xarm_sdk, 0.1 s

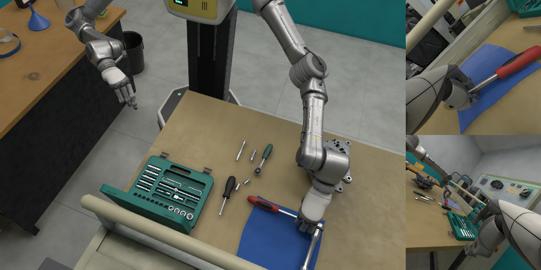R 585 -37 152, 29 47 -84, 49 68 55, 33, tips 13 17 134, 16 85 135, 7 47 80, -11 43 71. L 723 648 21, 1 6 -100, -99 11 0, 0, tips 19 -51 131, 25 -59 136, 6 -54 133, -12 -59 131. Camera 1195 484 993, -55 -22 -80, -38 92 1
right.set_servo_cartesian([585.2, -36.9, 151.9, 146.8, -1.9, 145.7])
right.set_gripper_position(270)
right.move_thumb(13.1, 16.8, 133.7)
right.move_index(16.0, 84.7, 135.0)
right.move_middle(6.9, 47.2, 80.0)
right.move_ring(-10.6, 43.4, 71.2)
left.set_servo_cartesian([722.6, 648.3, 20.6, -179.7, 3.7, -96.2])
left.set_gripper_position(0)
left.move_thumb(18.8, -50.7, 131.1)
left.move_index(25.0, -59.2, 135.8)
left.move_middle(6.0, -54.1, 132.6)
left.move_ring(-11.6, -58.8, 131.3)

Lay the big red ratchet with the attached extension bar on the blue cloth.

right.set_servo_cartesian([585.0, -37.1, 152.0, 146.7, -1.9, 145.7])
right.set_gripper_position(269)
right.move_thumb(12.9, 16.5, 134.1)
right.move_middle(6.9, 46.7, 79.3)
right.move_ring(-10.5, 43.5, 70.8)
left.set_servo_cartesian([723.1, 648.0, 22.6, -179.7, 3.5, -96.2])
left.set_gripper_position(51)
left.move_thumb(16.8, -37.7, 135.1)
left.move_index(25.0, -61.2, 135.8)
left.move_middle(6.9, -61.3, 135.3)
left.move_ring(-11.6, -62.8, 131.3)
